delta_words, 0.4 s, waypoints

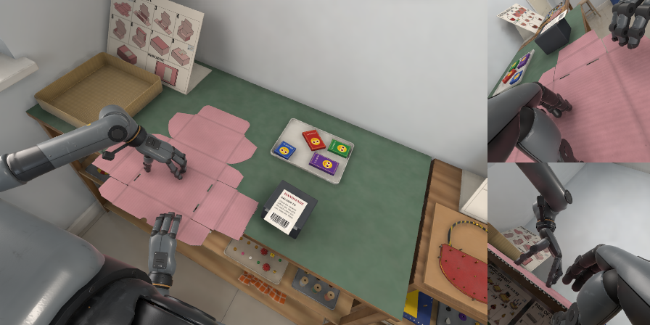R -162 759 316, 6 54 84, 4 -84 53, 41, tips 17 18 124, 26 75 125, 6 75 124, -15 75 121. L -199 756 500, 2 100 0, -99 2 12, 89, tips 17 8 123, 28 -98 126, 6 -99 124, -17 -100 121. Base. Camera 773, 6 81 58, 100 -7 0

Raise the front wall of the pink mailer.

R right 6 up 42 away 13 tipnear 2 close 9t500501500i500500500m500500500r500500500 L left 1 down 9 tipnear 1 tipleft 1 open 3t500498500i501492495m500497501r500500500 B500500500
